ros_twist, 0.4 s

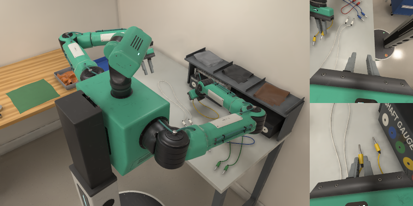R 626 149 894, 17 57 -80, 97 -23 5, 12. L 435 319 1070, -11 -58 -80, -99 17 1, 29. Base. Camera -351 -667 1891, 49 59 -64, 76 -64 0

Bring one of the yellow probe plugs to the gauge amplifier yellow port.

right_twist: {linear: {x: -0.048, y: -0.094, z: 0.048}, angular: {x: 0.00, y: 0.05, z: -0.65}}
right_gripper: {position: 0.000}
left_twist: {linear: {x: 0.000, y: 0.000, z: 0.000}, angular: {x: 0.00, y: 0.00, z: 0.00}}
left_gripper: {position: 0.029}
cmd_vel: {linear: {x: 0.000, y: 0.000}, angular: {z: 0.000}}
